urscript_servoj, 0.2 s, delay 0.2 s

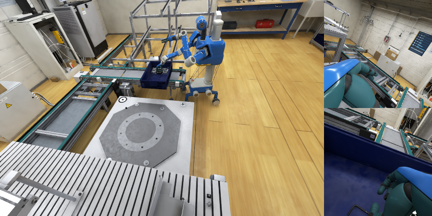R joints 41 28 -42 85 22 -74 83, 659 -83 159, 4 33 -94, 88 -46 -12, 12, tips 17 28 107, 18 66 108, 7 44 74. L joints 69 68 -16 130 55 -91 131, 534 148 707, 64 -68 -37, -73 -68 -2, 96, tips 15 12 123, 21 -106 124, 4 -106 125. Torso joints 341. Base. Camera 578 1840 1289, 4 -70 -71, -100 3 -8
servoj([0.7223, 0.4823, -0.7375, 1.4789, 0.3913, -1.2859, 1.4422]) # right
rq_move(223) # right
set_thumb([0.017, 0.028, 0.107]) # right
set_index([0.018, 0.066, 0.108]) # right
set_middle([0.007, 0.044, 0.074]) # right
servoj([1.2097, 1.1933, -0.2727, 2.2732, 0.9605, -1.5865, 2.2818]) # left
rq_move(0) # left
set_thumb([0.015, 0.012, 0.123]) # left
set_index([0.021, -0.106, 0.124]) # left
set_middle([0.004, -0.106, 0.125]) # left
set_torso([0.341])
set_base([0.000, 0.000, 0.0000])

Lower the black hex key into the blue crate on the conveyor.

servoj([0.6954, 0.5962, -0.7597, 1.8853, 0.1815, -1.5098, 1.5775]) # right
servoj([1.2112, 1.1932, -0.2733, 2.2724, 0.9609, -1.5876, 2.2816]) # left
